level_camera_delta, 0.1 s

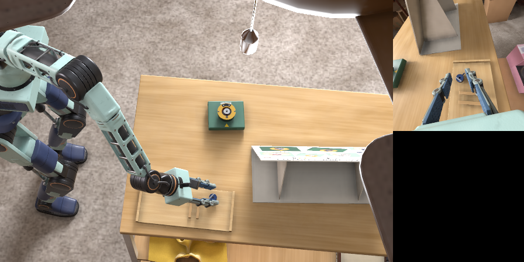R 68 1931 633, 67 74 10, 15 -1 -99, 41. Camera 2807, 1 92 40, 100 -1 0

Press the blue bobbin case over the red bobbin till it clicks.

R504513500500500500492
